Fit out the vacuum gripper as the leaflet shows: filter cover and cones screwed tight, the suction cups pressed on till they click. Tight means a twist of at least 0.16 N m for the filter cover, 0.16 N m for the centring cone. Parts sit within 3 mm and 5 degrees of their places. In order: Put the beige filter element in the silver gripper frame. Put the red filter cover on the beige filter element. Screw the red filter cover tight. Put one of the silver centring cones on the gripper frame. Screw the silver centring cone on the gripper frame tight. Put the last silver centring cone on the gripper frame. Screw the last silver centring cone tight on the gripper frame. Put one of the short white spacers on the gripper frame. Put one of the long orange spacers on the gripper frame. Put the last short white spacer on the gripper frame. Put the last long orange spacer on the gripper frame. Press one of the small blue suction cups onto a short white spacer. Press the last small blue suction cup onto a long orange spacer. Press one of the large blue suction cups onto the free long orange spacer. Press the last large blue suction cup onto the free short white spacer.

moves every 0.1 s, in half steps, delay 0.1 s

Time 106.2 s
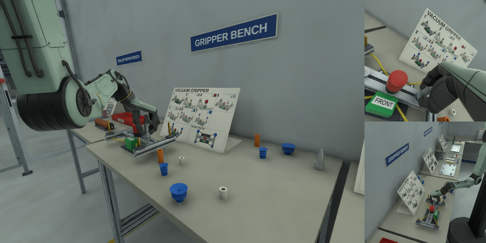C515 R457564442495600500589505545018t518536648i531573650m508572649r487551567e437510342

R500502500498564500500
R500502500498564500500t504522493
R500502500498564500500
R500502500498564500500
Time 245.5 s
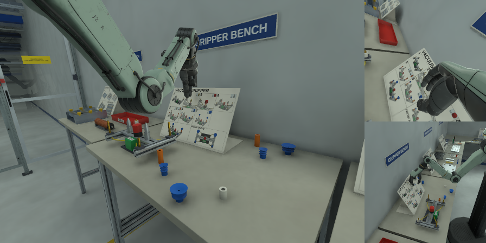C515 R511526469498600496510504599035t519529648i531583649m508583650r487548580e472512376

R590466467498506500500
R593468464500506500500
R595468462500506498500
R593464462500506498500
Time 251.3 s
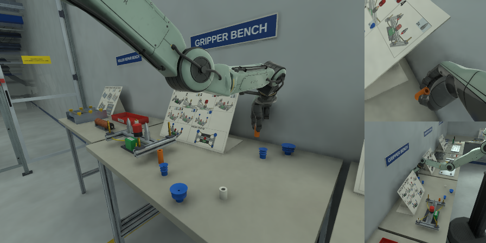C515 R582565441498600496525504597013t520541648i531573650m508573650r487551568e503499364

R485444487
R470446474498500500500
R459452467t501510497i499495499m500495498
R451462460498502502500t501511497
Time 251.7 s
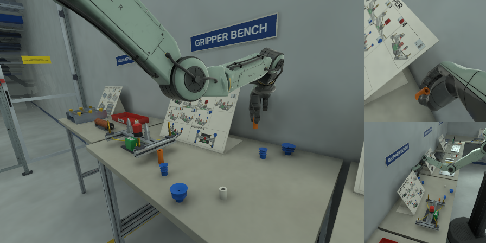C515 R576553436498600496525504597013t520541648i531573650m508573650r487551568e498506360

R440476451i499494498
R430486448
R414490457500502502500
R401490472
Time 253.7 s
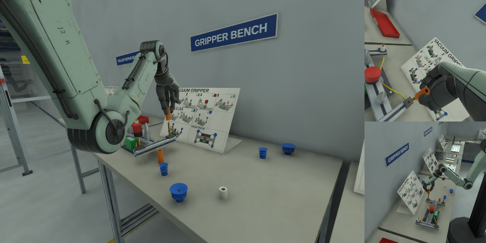C515 R483542446497600495532505595013t520541648i531573650m508573650r487551568e449529349

R500500500
hold
hold
R504504500
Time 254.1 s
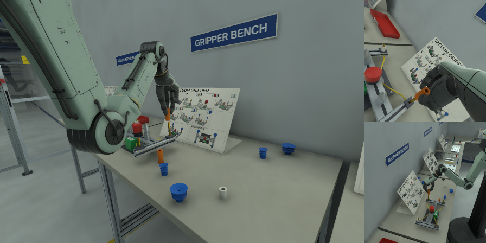C515 R483542446497600496531505595013t520541648i531573650m507572650r487551568e449529349

R506510500
R504516500
R502520500
R500528498
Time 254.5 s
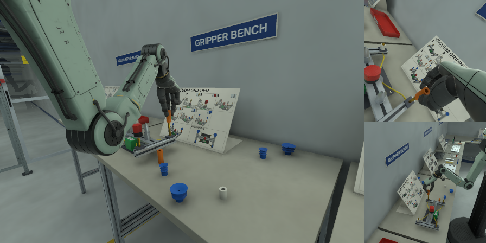C515 R484545446497600496531505595013t520541648i531573650m507572650r487551568e449529347

R498536498
R498546498
R500552500
R500550500
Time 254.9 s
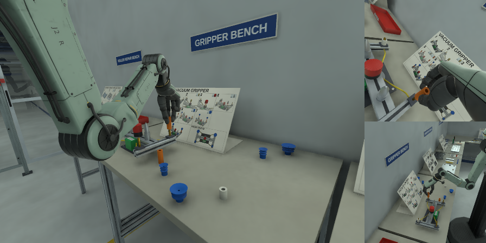C515 R483555446497600495531505595013t520541648i531573650m507572650r487551568e447531343

R500540500
R500522500
hold
hold
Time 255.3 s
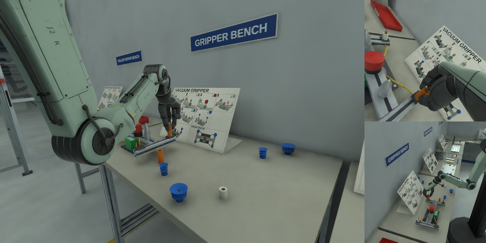C515 R483560446497600496531505595013t520540648i531573650m507572650r487551568e446531341

Rt500506498i499497499m500498499
Rt500502500i500499500m500499500
R500500500500502500500t500499500i500501500m500501500
hold
R500500500t500499500i500501500m500501500
R500494500i500501500m500501500
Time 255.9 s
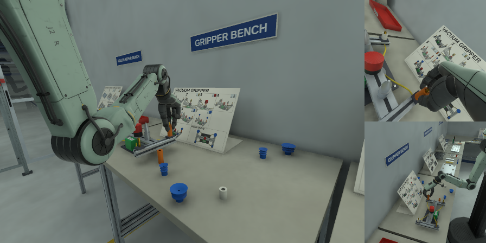C515 R483560446497600496532505595016t520539649i531574650m507573650r487551568e446531341

R500470500t500497500i500503500m500504500
R506446496t500493500i500507500m500507500r500499503
R530444477500502500500t500490500i500509500m500510500r500498507
R557458455500506500500t500490500i500509500m501509500r500497508
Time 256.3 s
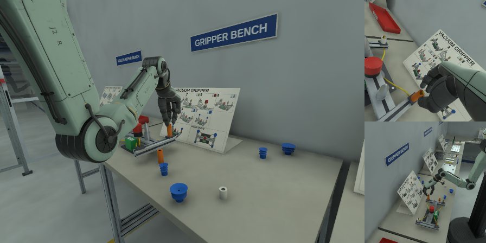C515 R488550442497600496533504594033t520530649i531583650m507582650r487549573e447531343

R571486440500510500500t500494500r500499507
R575514430498512500500r500500505
R566528418498512500500i499500500m500501500r500500503
R553530411500514498500r500500502
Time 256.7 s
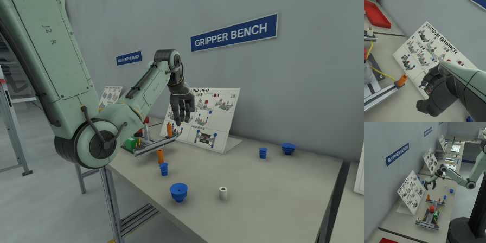C515 R501552428496600497540505591041t520526649i531586650m508586650r487549579e447532336

R545530406500514498500
R540528404498512500500
R538530405498512498500
R536532405498514498500
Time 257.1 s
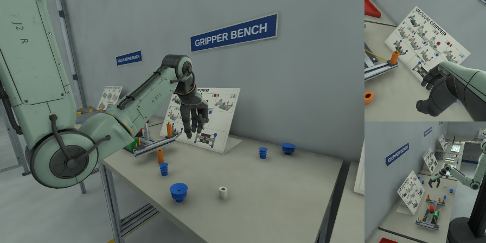C515 R511558406496600497549504587041t520526649i530586650m508586650r487549579e439533324

R534532401498514500500
R534530399498512498500
R532528399498512498500
R530528399498514500500
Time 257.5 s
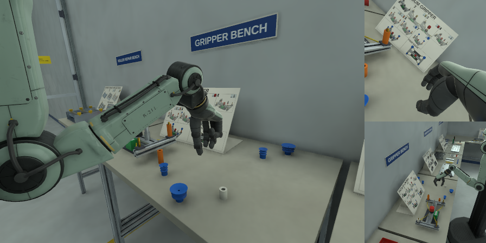C515 R518565384496600498558504582041t520526649i530586650m508586650r487549579e430532319

R528530401498514500500
R526530404498512498500
R523526412498512498500
R520520428496510500500
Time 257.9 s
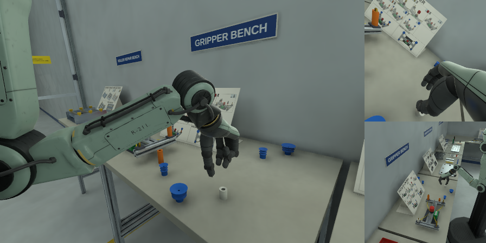C515 R524571362496600499565503576041t520526649i530586650m508586650r487549579e423531321

R511512459
hold
hold
hold
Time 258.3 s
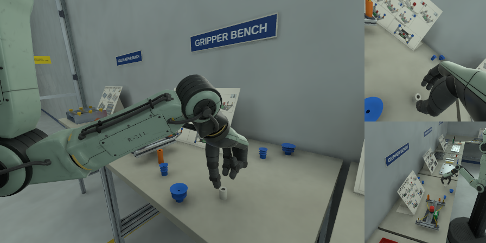C515 R525573357496600497567505574041t520526649i530586650m508586650r487549579e423531322

R500524500
R500548498
R498550498
R498540498
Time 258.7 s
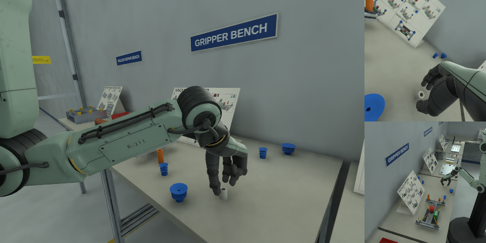C515 R525580357495600497567505574041t520526649i530586650m508586650r487549579e421531322

R498522498
hold
R500500500
hold
Rt500502500i500498500m500498500
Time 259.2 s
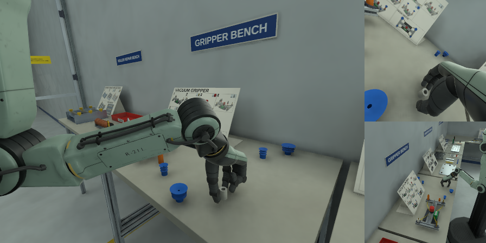C515 R525583357496600497567505574041t520526649i530586650m508586650r487549579e421531322

Rt500506500i500495500m500494500
Rt500509500i500492500m500491500
Rt500511500i500490500m500490500
Rt500511500i500489500m500490500
Rt500504500i500495500m500494500
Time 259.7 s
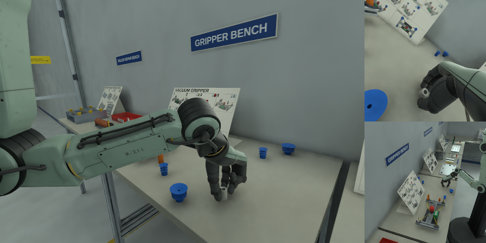C515 R525583357496600497567505574021t520537649i530576650m508576650r487549579e421531322

Ri500496500m500496500
Rt500504498i500498499m500498499
Rt501510497i499496499m500497498r500500497
Rt501512496i499496498m500497497
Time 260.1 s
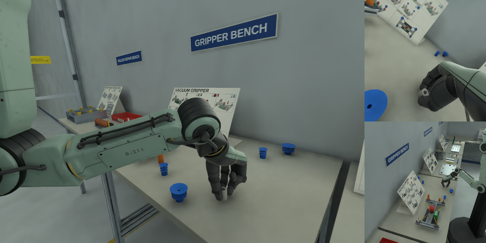C515 R525583357496600497567505574015t520538649i531572650m508572650r487549579e421531322

R500498500t501512497i499495498m500495498r500500496
R500482500r500500497
R500464502i499494498r500500497
R498450502r500500497
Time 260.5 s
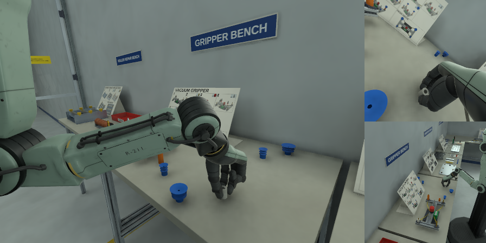C515 R525580357496600497567505574013t520540648i531573650m509572650r487549575e421531322

R498448500m499494498r500501497
R500468500i499493498r500501497
Rt501512496r500501497
Rr500501497
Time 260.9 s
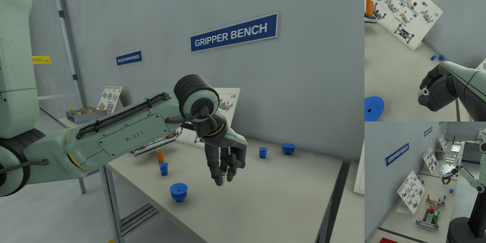C515 R525572357496600497567505574013t520540648i531572650m508572650r487550571e422531322

R500500500r500501497
R496498504
R486492521500492500500
R471486540500484500500
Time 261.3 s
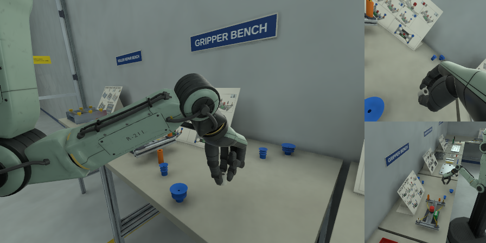C515 R524572358496600497566505575013t520541648i531573650m508572650r487551568e422531321

R459480562502476500500
R448474574502470500500
R444472577500468500500
R442472577500468500500
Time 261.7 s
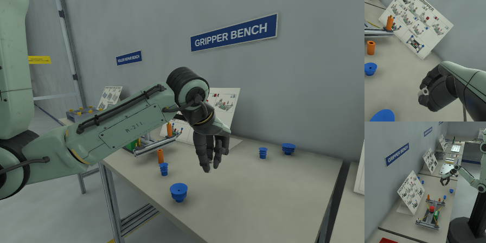C515 R514567372497600496551505586013t520541648i531573650m508572650r487551567e422531318

R440474575502468502500
R438476571502468502500
R433478570502468502500
R427476570502466502500
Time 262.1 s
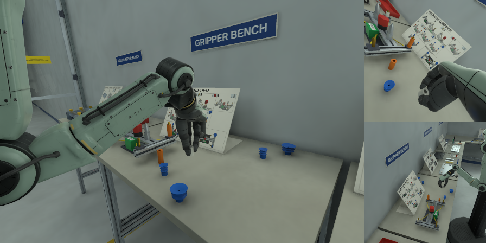C515 R501561389498600495528505596013t520541648i531573650m508572650r487551567e427532315

R423476566502466502500
R421476563502468502500t500511497m500495497r500501500
R418476557502468502500
R414476551502468502500
